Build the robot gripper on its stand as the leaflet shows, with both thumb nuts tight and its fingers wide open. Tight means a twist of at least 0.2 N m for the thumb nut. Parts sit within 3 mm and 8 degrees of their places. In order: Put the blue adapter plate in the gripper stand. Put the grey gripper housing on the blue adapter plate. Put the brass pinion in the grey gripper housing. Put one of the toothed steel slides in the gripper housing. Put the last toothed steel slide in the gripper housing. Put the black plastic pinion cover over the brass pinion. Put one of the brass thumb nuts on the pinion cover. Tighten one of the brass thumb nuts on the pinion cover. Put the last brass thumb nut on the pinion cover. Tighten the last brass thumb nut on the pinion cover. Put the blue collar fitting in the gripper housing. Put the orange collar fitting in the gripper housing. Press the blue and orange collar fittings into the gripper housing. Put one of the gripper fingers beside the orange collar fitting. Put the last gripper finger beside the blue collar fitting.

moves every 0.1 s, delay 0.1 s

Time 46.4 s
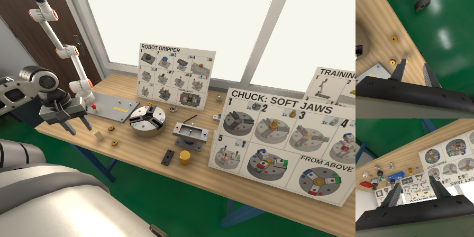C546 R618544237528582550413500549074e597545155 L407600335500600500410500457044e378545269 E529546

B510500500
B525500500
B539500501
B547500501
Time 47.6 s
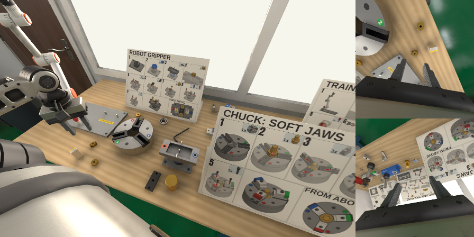C546 R618544237528582550413500549074e598545155 L407600335500600500410500457044e378545270 E529546

hold
hold
L500514500
L501529500
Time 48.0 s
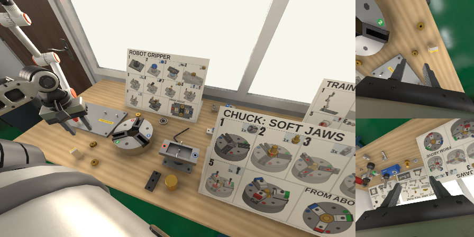C546 R618544237528582550413500549074e597545155 L407601335500600500410500457044e378545269 E529546

L501534499e501503503
L500531499
L500518500
L500505500
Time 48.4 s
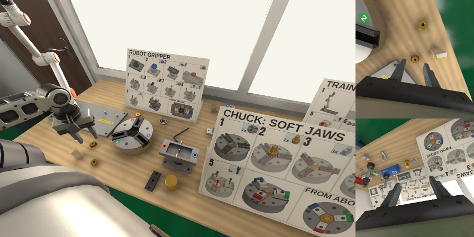C546 R618544237528582550413500549074e598545155 L407614335500600499410500457044e378545270 E529546

hold
hold
L499508500500499500500
L498516500500498500500
L499520500
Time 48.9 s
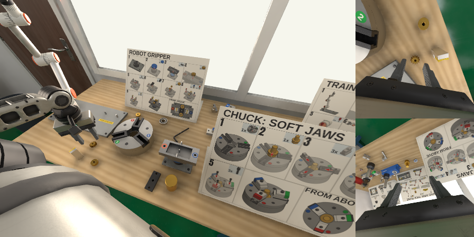C546 R618544237528582550413500549074e597545155 L407616335500600500410500456044e378545271 E529546

L500520500
L500513500
hold
hold
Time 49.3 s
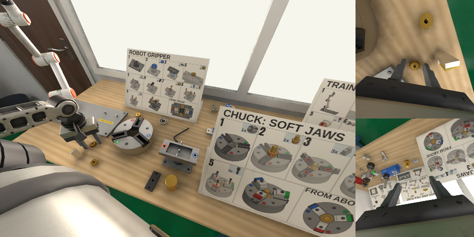C546 R618544237528582550413500549074e598545155 L407624335500600500410500455044e379545273 E529546

hold
L500500500500500500460
L500500500500500500460
L500500500500500500474
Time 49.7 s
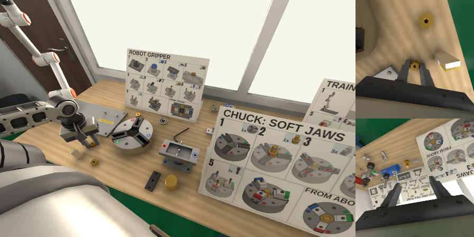C546 R618544237528582550413500549074e598545155 L407624335500600500410500455026e379545273 E529546

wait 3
L500496500
L501489500
L508470499500501500500
L518454497500503500500
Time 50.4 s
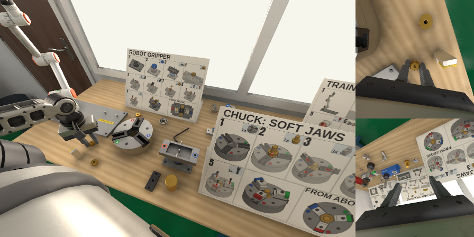C546 R618544237528582550413500549074e598545155 L408620335500600500410500455025e378545272 E529546

L533454493500505500500
L546464491499508500500e501496515
L556478490499510500500e504494529
L560490489500510500500e507491538
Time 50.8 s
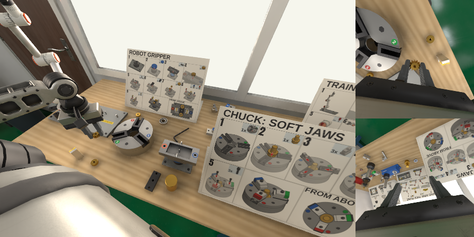C546 R618544237528582550413500549074e598545155 L424602332500600500407500464025e378543274 E529546

L561496489500511500500e511482548
L562497489500511499500e519474557
L563498487499511499500
L563498488499511499500
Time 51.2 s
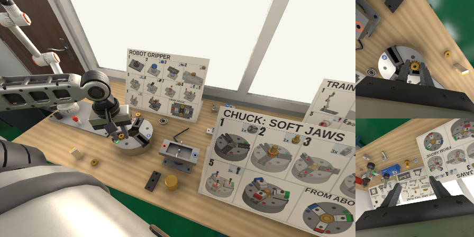C546 R618544237528582550413500549074e598545155 L451600327499600500402499480025e384535295 E529546

L562498488500510499500
L562499488500510499500
L563501488500511499500e566483548
L562503488500511499500e569487539
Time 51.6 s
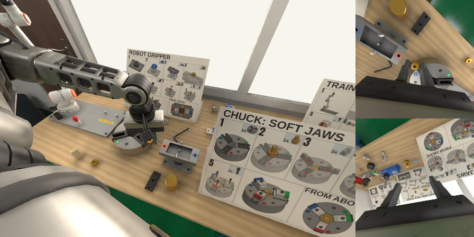C546 R618544237528582550413500549074e597545155 L478600321499600500400499496025e405525322 E529546

L555508490499509499500e563495528
L545512492499507499500
L526509495500504499500
hold
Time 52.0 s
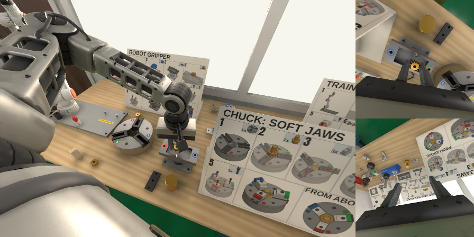C546 R618544237528582550413500549074e598545155 L499603317499600499400499509025e433522335 E529546

hold
hold
L501500502500499500500
L501501503500498500500
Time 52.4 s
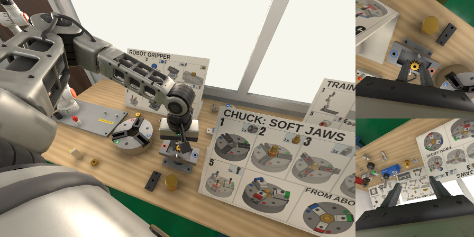C546 R618544237528582550413500549074e598545155 L500603317500600500400500509025e435522335 E529546

L500502501500498500500
L500504500
L500506500
L500507500
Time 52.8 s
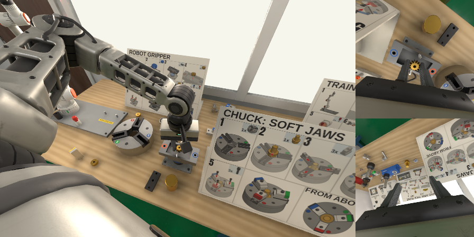C546 R618544237528582550413500549074e598545155 L500605317500600500400500507025e436523335 E529546

L500507500
L500507500
L500508500
L500508500
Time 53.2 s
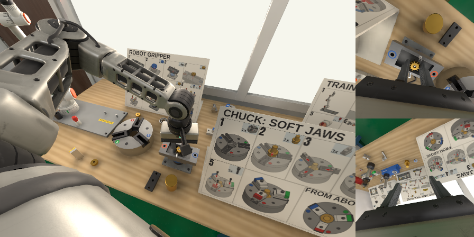C546 R618544237528582550413500549074e598545155 L500608317500600500400500507025e436525336 E529546

hold
hold
R513512499498516503460 L500501500500500500510
R526523499497533506500 L500500500
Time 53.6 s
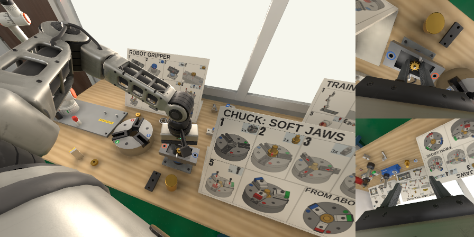C546 R619544237529582549414500552074e598545155 L500609317500600500400500507027e437526336 E529546

R529527498497538506500
R528527497496538506500 L500498500
R528527497496538507500e518488517 L500496500
R527526497497538507500 L499491502501501500500
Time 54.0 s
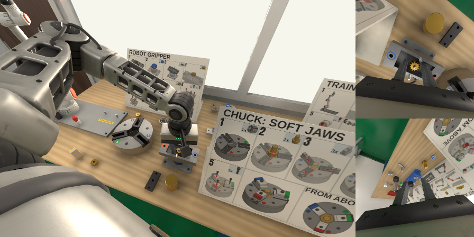C546 R631556236541588523456497590034e601538157 L500609317500600500400500507035e437526336 E529546

R526526498498538506500 L490475509503503500500
R525527498500538506500 L479460518506504499500
R524526498501538506500 L470457526509506498500e454480481
R524526499502538507500 L465460530511508499500
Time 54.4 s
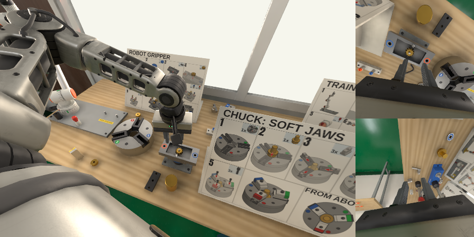C546 R643569235537593498514497599034e609533166 L494596323502600507401501512035e428521333 E529546

R524526500503538507500 L463462533511509499500
R523526500504538506500 L462462532511508498500
R523526501505538505500 L460461527512508498500
R524526501505538505500 L458459520512509498500
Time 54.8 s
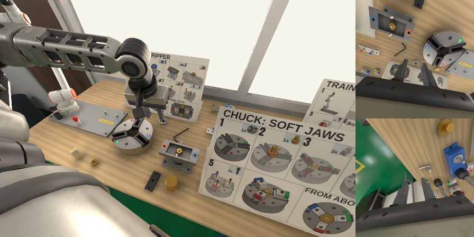C546 R653581235521596484567497574034e615530175 L478579337507597523403502524035e405519320 E529546

R524526502506537504500 L456460510512509497500
R524525503507537502500 L455461501511508497500
R524525503507538501500 L454461496511508497500
R525526504508538500500 L454461494511508496500e485546456
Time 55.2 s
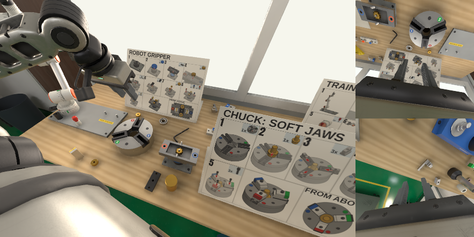C546 R664592236506599485597498524034e619530185 L458561340517591538407501537035e386532299 E529546

R525526504508537500500e506502520 L454461494511508496500
R526525504508537499500e506502521 L457464494510508497500
R527525505508538499500 L473478496506505498500
R525524505507535499500 L491493499e499502495
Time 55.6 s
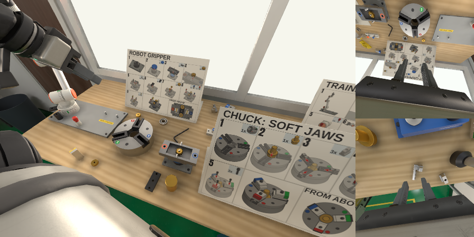C546 R675604237500600495594498466034e621531194 L440545337527582549412500548035e382550283 E529546

R515515503505521499500
R505504501
hold
hold
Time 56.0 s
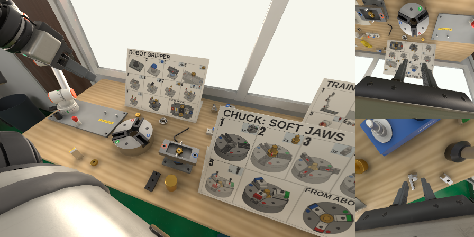C546 R681609238500600501582500443034e622534201 L439544337528582550413500549035e382550282 E529546

R499509500500500500500
R498517499500501500500
R499518500
R500517501
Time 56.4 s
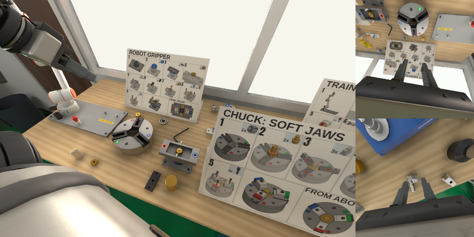C546 R680614238500600500582500442034e622536201 L439544337528582550413500549035e382550282 E529546

R500517501
R500515500
R500509500
hold
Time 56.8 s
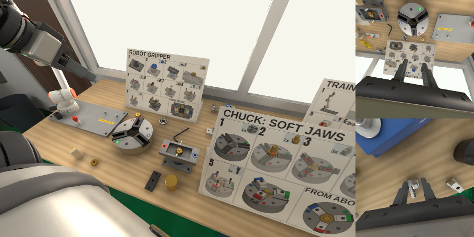C546 R680620238500600500582500442034e622539204 L439544337528582550413500549035e382550281 E529546

hold
R500500500500500500466
hold
hold
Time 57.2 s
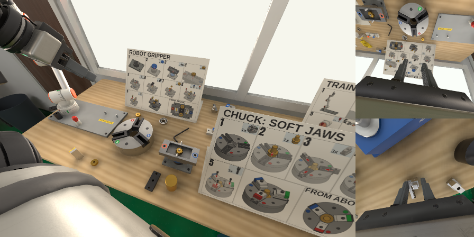C546 R680621238500600501582500442018e622539204 L439544337528582550413500549035e382550281 E529546

hold
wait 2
R500496500
R498490500500499500500
R488473503500491500500
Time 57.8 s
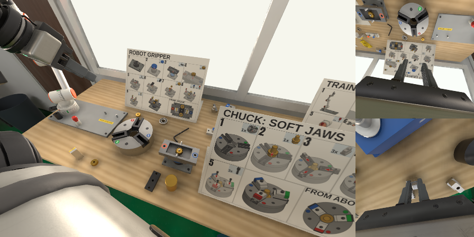C546 R680620238500600500582500443016e622539204 L439544337528582550413500549035e382550281 E529546

R475459506500481500500
R461459510500470500500
R451467513500462501500
R447471514500459501500
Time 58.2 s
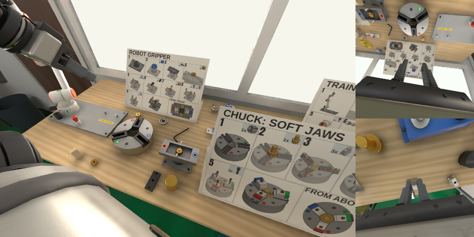C546 R667604242501600501597499474016e620532191 L439544337528582550413500549035e382550282 E529546

R446472514499458501500
R446473514499458501500
R447475514500458501500
R447478514500458501500
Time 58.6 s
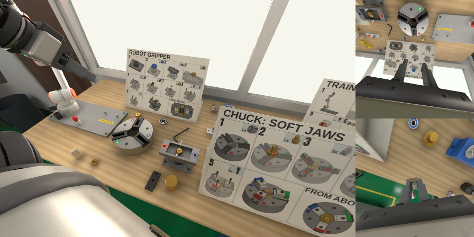C546 R644592248501600500593499537016e617531181 L439544337528582550413500549035e382550282 E529546

R446481514500459501500
R446483514500458501500
R447483514500458501500e504494512
R446483514499458501500e506492518 Le499499497
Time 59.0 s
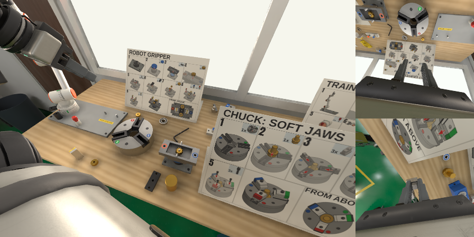C546 R620584254501600501553499585016e617530181 L439544337528582550413500549035e382550282 E529546

R446483515499458501500e507491524
R447483515500458501500
R447483516500458501500
R449483519499459500500
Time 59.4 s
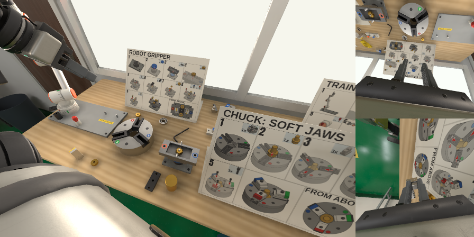C546 R597576261500600501491499600016e620526190 L439544337528582550413500549035e381550281 E529546

R451483523499459500500
R452483527500459501500e498481556
R452483529500459501500e493480558
R453483529500458501500e487483559
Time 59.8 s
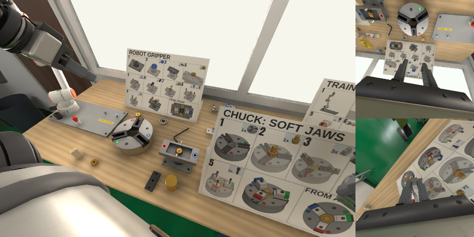C546 R575568271500600500434500575016e622519213 L439544337528582550413500549035e381550281 E529546

R454484529500458501500e482486557
R454483530500459501500e477487555
R454483530500460500500
R454483530501459500500
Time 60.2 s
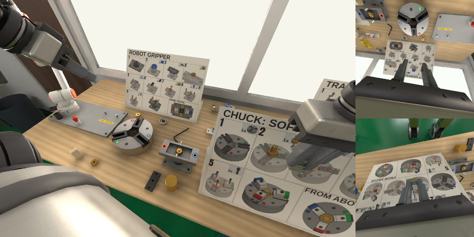C546 R555561285500600499402500520016e614512239 L439544337528582550413500549035e381550281 E529546

R454484529501459501500
R455487529500459500500
R455492530500459500500
R455504530501459500500e459503534
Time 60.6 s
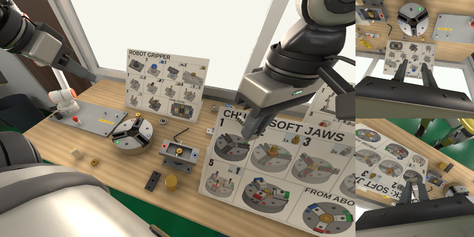C546 R534555298501600499409500457016e598510260 L439544337528582550413500549035e381550281 E529546

R456518528501460501500e459509530
R463535524501467500500
R472550520501474500500
R479558515501480501500
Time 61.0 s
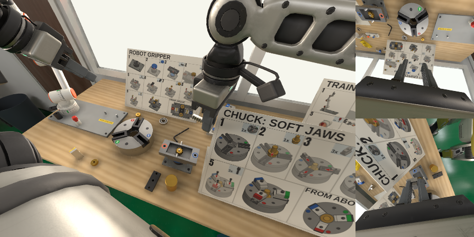C546 R516565309501600499445500416016e581514274 L439544337528582550413500549035e382550281 E529546

R485561511501485501500
R489560508501489500500e487529507
R492554506500492500500
R496532504500496500500
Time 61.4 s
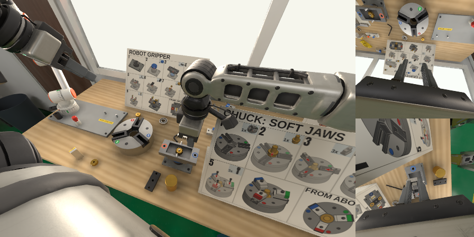C546 R509591314501600500465500406016e573528279 L439544337528582550413500549035e381550281 E529546

R500511501501499500500
hold
hold
R501506500
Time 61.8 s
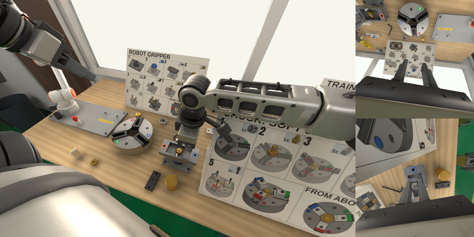C546 R509597315500600500468500405016e571532280 L439544337528582550413500549035e381550282 E529546

R501511500
R500512500
R500511500
R500509500
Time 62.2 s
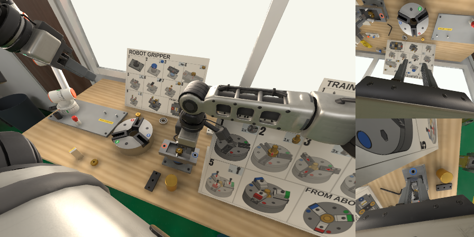C546 R509601314500600500468500405016e571535280 L439544337528582550413500549035e381550281 E529546

R500506500
R500503500
hold
hold
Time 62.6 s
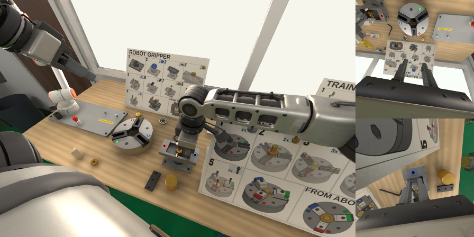C546 R509603315501600501468501405016e571536280 L439544337528582550413500549035e381550282 E529546

R500502500
R500501501
R501501501
hold
hold
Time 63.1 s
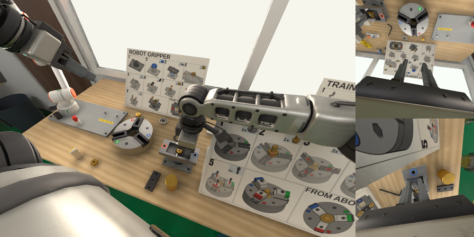C546 R509603315500600500468501405016e571536280 L439544337528582550413500549035e381550281 E529546

R501502500
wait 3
R500499500
R500495500
hold
hold
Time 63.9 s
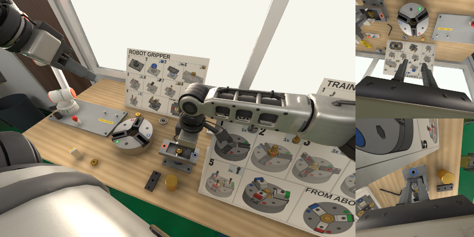C546 R509602315500600500468500405016e571536280 L439544337528582550413500549035e381550281 E529546

hold
R500500500
R499501499
R499504499
R499505500
R500503500
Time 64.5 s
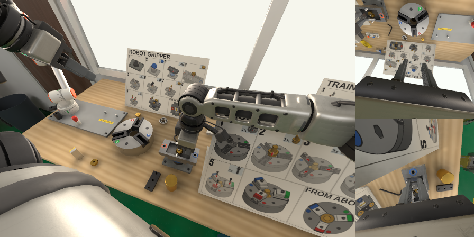C546 R509602314501600500468500405016e571536280 L439544337528582550413500549035e381550281 E529546

hold
hold
hold
R500502501
R500504501
